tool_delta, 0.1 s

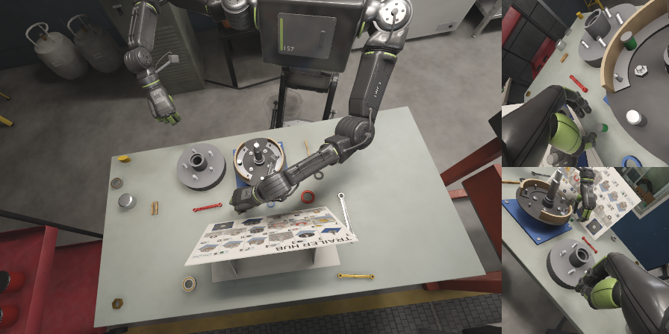R -356 749 527, -1 100 -1, 41 -1 -91, 0, tips 15 50 121, 23 47 124, 5 47 123, -10 42 57, -22 41 52. L -109 861 235, -1 99 -12, 99 -1 -12, 33, tips 15 -24 124, 24 -72 125, 6 -72 126, -10 -40 66, -21 -39 60. Base. Camera 1761, -10 91 40, 99 11 0

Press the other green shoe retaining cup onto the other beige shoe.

R500500500t506532478i494482490m499484490r500500500l500500500 L500500500500500500504t500503500i500499500m500499500r500500500l500500500 B500500500
